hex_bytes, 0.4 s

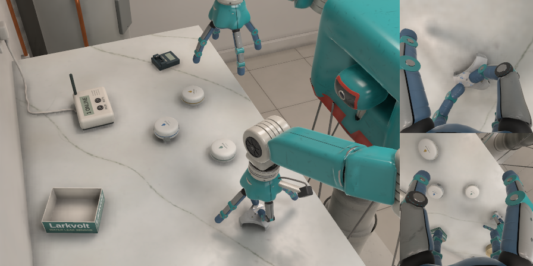R 59 558 832, 0 100 0, 34 0 -94, 126, tips 0 -73 123, 72 0 123, 0 72 123, -72 0 123. L 121 786 575, 0 100 1, 34 0 -94, 14, tips 0 15 110, 86 0 116, 0 -13 110, -90 0 114. Camera 811, 0 70 72, 100 0 0

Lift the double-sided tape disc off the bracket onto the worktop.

80080080080080080000080080080080080080080080080080080080080180A849811801800E3D800800800800800800800800800800800800
